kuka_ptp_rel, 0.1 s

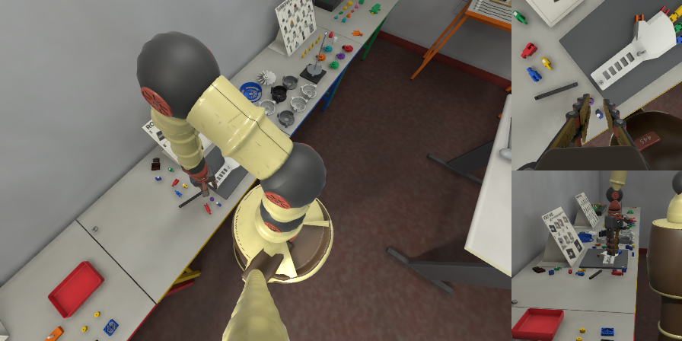R joints -9 4 45 119 -4 12 44, 367 51 102, 1 -2 -100, -50 -87 1, 27. Torso joints 255. Camera 14 146 973, 26 -32 -91, -77 -64 0

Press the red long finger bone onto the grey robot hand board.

PTP_REL {A1 -3.06, A2 1.04, A3 0.56, A4 -0.88, A5 -1.36, A6 -0.29, A7 1.98}
